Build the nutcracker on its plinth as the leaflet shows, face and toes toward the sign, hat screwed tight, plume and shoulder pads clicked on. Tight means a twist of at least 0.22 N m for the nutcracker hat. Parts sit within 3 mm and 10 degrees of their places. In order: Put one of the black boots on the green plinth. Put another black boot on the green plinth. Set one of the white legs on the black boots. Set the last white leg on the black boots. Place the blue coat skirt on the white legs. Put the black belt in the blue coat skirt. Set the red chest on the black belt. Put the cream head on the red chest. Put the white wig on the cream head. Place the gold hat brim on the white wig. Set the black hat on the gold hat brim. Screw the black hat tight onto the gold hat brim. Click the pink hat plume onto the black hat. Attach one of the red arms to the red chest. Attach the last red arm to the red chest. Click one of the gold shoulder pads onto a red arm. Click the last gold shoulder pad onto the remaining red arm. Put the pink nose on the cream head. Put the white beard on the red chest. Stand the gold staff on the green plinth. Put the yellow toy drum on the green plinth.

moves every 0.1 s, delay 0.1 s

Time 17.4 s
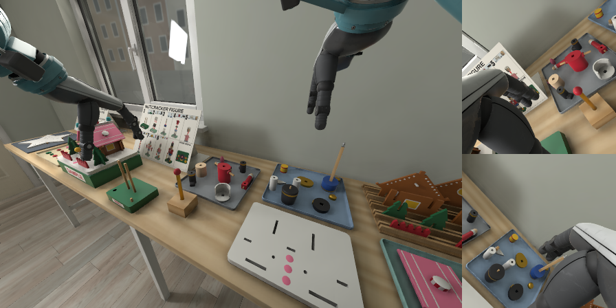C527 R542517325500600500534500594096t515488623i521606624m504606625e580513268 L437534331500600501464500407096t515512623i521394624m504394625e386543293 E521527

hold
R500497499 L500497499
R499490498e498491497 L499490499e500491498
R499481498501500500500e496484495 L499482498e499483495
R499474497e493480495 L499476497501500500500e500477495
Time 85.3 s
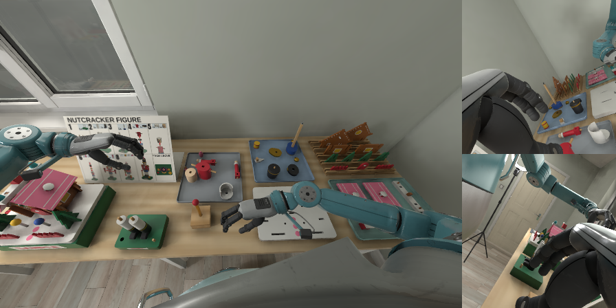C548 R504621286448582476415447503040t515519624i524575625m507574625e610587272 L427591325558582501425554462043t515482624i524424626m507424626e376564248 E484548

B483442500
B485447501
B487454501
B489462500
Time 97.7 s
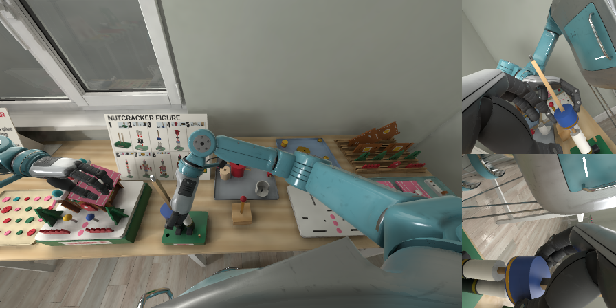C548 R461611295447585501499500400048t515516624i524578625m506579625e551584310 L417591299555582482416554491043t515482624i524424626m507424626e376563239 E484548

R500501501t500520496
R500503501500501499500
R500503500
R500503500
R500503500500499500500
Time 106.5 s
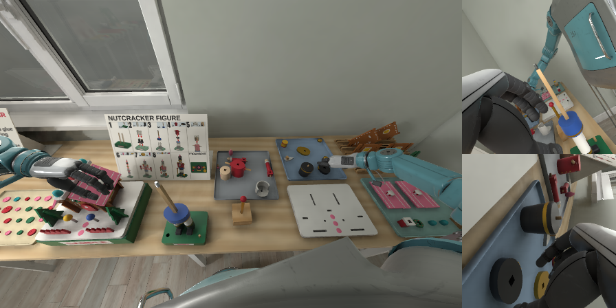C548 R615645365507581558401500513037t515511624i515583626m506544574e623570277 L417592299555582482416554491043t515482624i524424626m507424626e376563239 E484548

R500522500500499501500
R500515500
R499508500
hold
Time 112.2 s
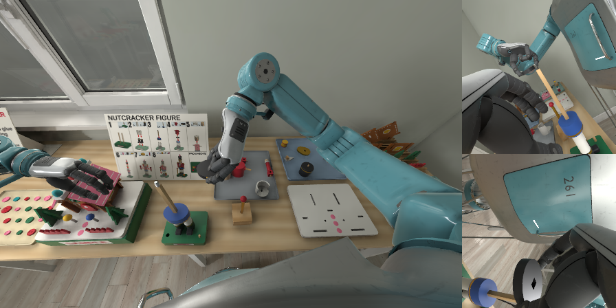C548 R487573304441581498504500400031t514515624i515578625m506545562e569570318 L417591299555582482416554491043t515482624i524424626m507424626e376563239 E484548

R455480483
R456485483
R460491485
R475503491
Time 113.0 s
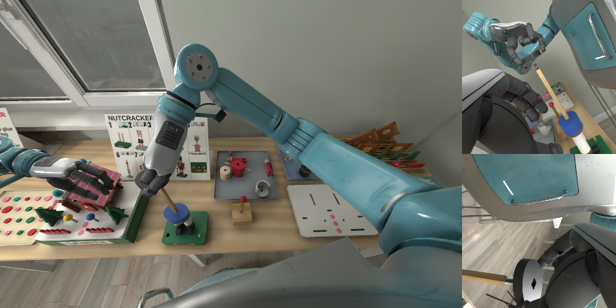C548 R461568294440580498504500400031t514515624i515578625m506545562e545566319 L417592299555582482416554491043t515482624i524424626m507424626e376563239 E484548

hold
R500503502499500500500
R500507503
R500506502
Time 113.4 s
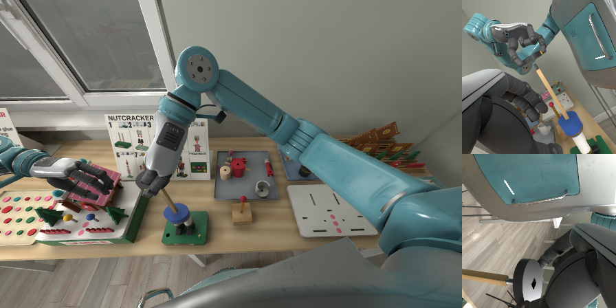C548 R461569294440580497504499400031t514515624i515578625m506545562e545566319 L417592299555582482416554491043t515482624i524424626m507424626e376563239 E484548

R500504501
R500503500
R500503500
R500503500
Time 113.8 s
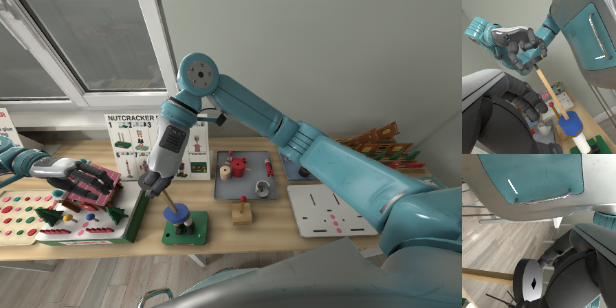C548 R461571295440580497504499400031t514515624i515578625m506545562e545567319 L417592299555582482416554491043t515482624i524424626m507424626e376563239 E484548

R500504500
R500504500
R500503500
R500502500
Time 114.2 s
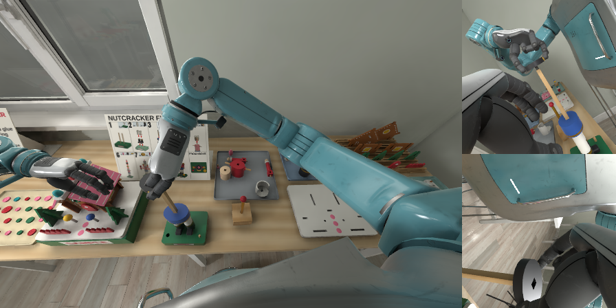C548 R461573295440580497504499400031t514515624i515578625m506545562e546568318 L417592299555582482416554490043t515482624i524424626m507424626e376563239 E484548

hold
Rt502517498
hold
hold
R500501500500499499500
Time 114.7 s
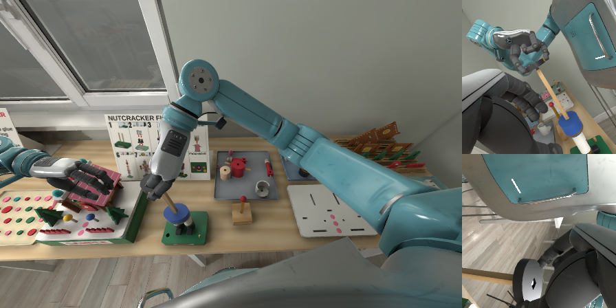C548 R461573295440580497504499400032t514514624i515577625m506545562e546569318 L417592299555582482416554491043t515482624i524424626m507424626e376563239 E484548

R500503499500498499500
R500503499
R500503500500499500500
R500503500500497500500
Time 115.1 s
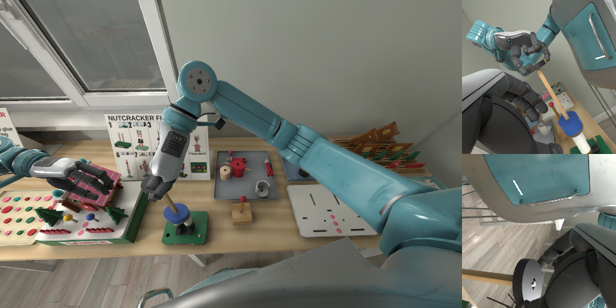C548 R461574295441581496505499400032t514514624i515577625m506545562e545569318 L417592299555582482416554491043t515482624i524424626m507424626e376563239 E484548

R500502500500496500500
R500502500
R500501500500500500500
R500501499500504500500
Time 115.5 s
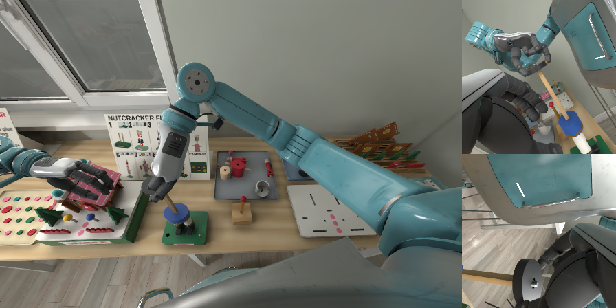C548 R461575295441581494509499400032t514514624i515577625m506545562e545569318 L417592299555582482416554491043t515482624i524424626m507424626e376563239 E484548

R500501499500506500500
hold
R500501501500499500500
R500503501
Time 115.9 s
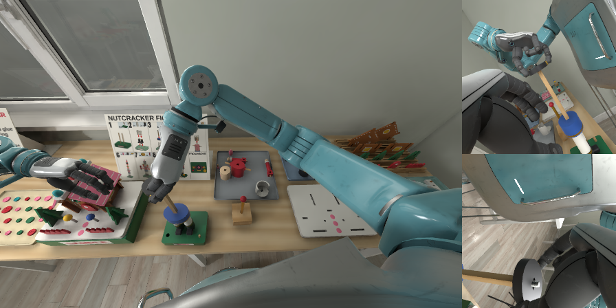C548 R461576294441581497504499400032t514514624i515577625m506545562e546570318 L417592299555582482416554491043t515482624i524424626m507424626e376563239 E484548

R500503500
R500502500
R500501500
hold
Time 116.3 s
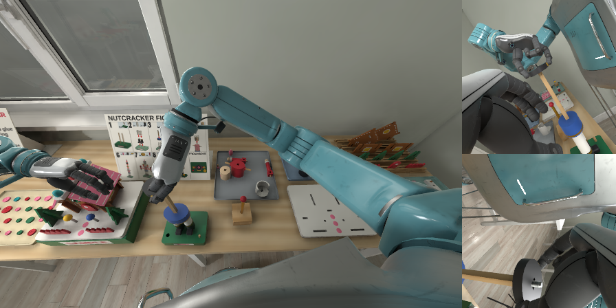C548 R461577295441580496505499400032t514514624i515577625m506545562e546570317 L417592299555582482416554491043t515482624i524424626m507424626e376563239 E484548

hold
R500510500
R500522500500499500500
R500533500
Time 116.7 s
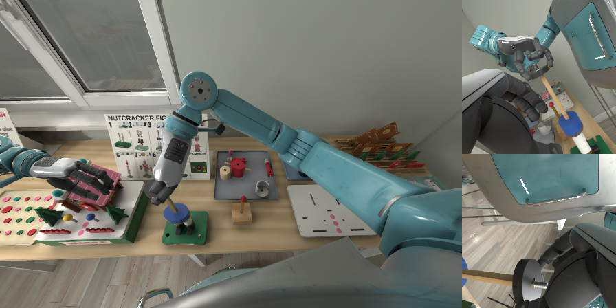C548 R461580295441581496506499400032t514514624i515577625m506545562e546571317 L417592299555582482416554491043t515482624i524424626m507424626e376563239 E484548

R501538500
R501541500e509517493
R500541500
R500539500500500499500
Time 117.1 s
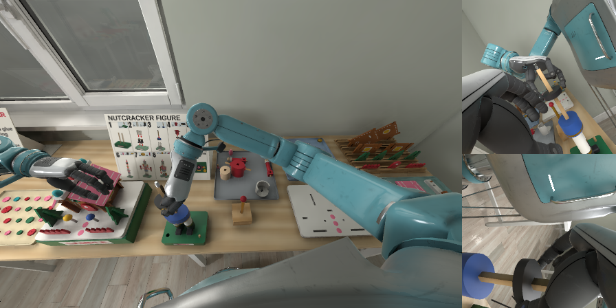C548 R461596294441581495506499400032t514514624i515577625m506545562e549578314 L417591299555582482416554490043t515482624i524424626m507424626e376563239 E484548

R500536499
R500528499
R501520500501499500500
R501511500
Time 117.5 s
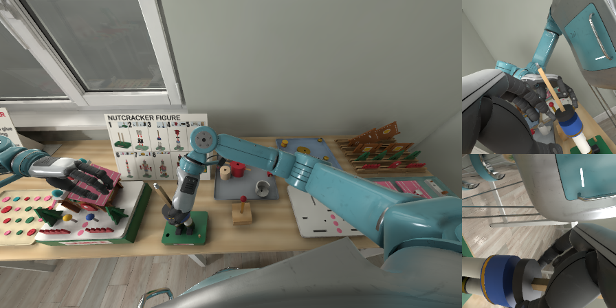C548 R461610294442581495507499400032t514514624i515577625m506545562e551585310 L417591299555582482416554491043t515482624i524424626m507424626e376563239 E484548

R500506500500500500500
R500503500
R500501500t502517497
Rt502517497i501486498
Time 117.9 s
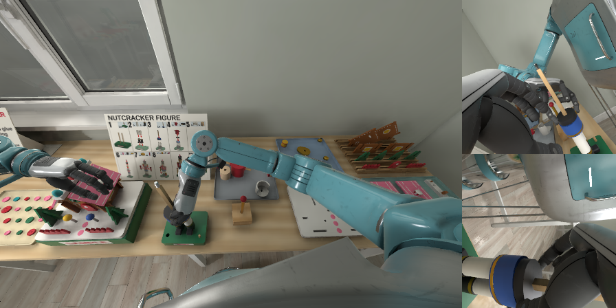C548 R461612294441581495507499400028t514517624i515575625m506545562e552586309 L417591299555582482416554491043t515482624i524424626m507424626e376563239 E484548

hold
Rt502513498i501488499
Rt501505500i501495500
Rt500499500i500499500
Rt500499500i500500499
Rt500499500
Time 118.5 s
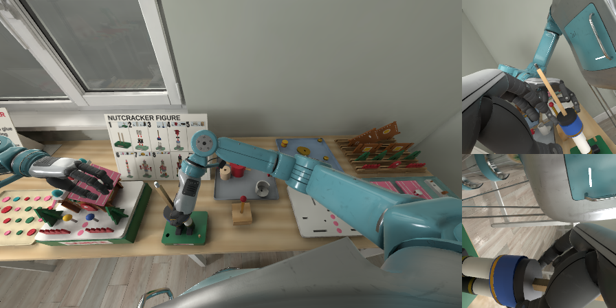C548 R461612294441581495507499400032t513514625i515578626m506545562e552586309 L417591299555582482416554491043t515482624i524424626m507424626e376563239 E484548

Ri501501500
Rt501496500i501504500m500500502
Rt501492500i500510501m500499506
Rt502492500i500508500m500498507
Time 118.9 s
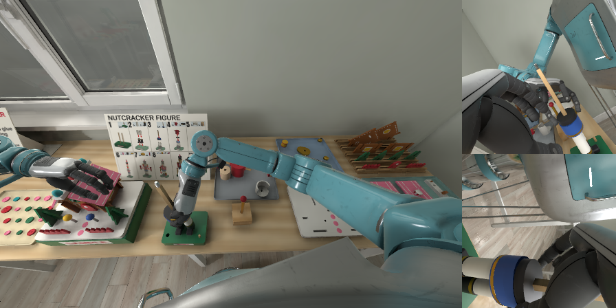C548 R461612294442581495507499400035t513512625i516580625m506545563e552586309 L417591299555582482416554491043t515482624i524424626m507424626e376563239 E484548

Rt501496500m500499507
R501498500m500500506
R507489500500501500500
R514481501500503500500
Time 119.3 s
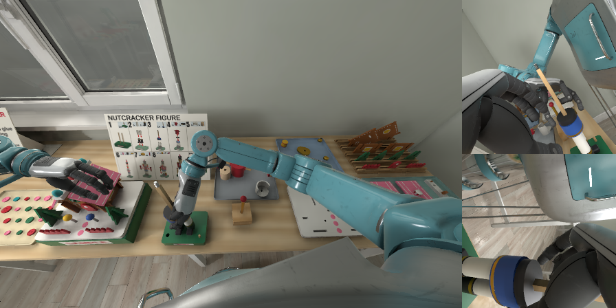C548 R461612294441581495507499400045t515505625i515588625m506543571e552586309 L417591299555582482416554491043t515482624i524424626m507424626e376563239 E484548

R517479502500511500500m500500501
R516483501499517500500m500500501
R510490500499513500500
R503497500
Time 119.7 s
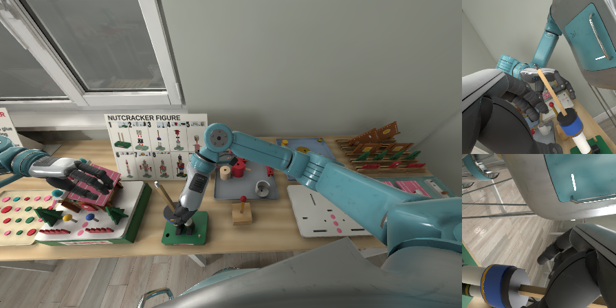C548 R467604295441581504492499400045t515505625i515588625m506543574e561585310 L417591299555582482416554490043t515482624i524424626m507424626e376563239 E484548

hold
hold
hold
Rt500499500i501503500m500500504
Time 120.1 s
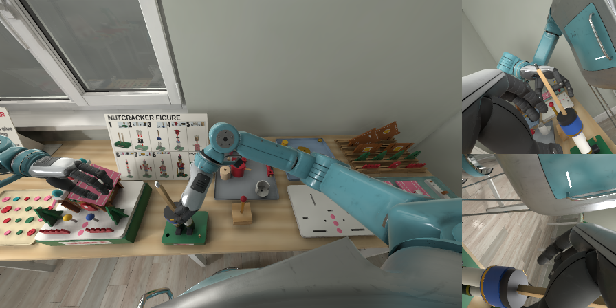C548 R468603295442581506488498401045t515505625i515588625m506543574e562585310 L417591299555582482416554490043t515482624i524424626m507424626e376563239 E484548

Rt500493501i503508501m499502521
Rt500487500i506513500m499523542
Rt500485498i506511499m500555544
Ri505508499m501553529
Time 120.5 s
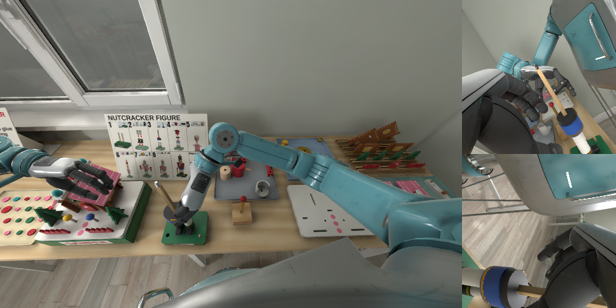C548 R468603295442581506488498401053t515501625i517594626m506543588e562585310 L417591299555582482416554490043t515482624i524424626m507424626e376563239 E484548

Ri503506499m501536510
Rm501518500
hold
Rt500504501i500498501m500502499
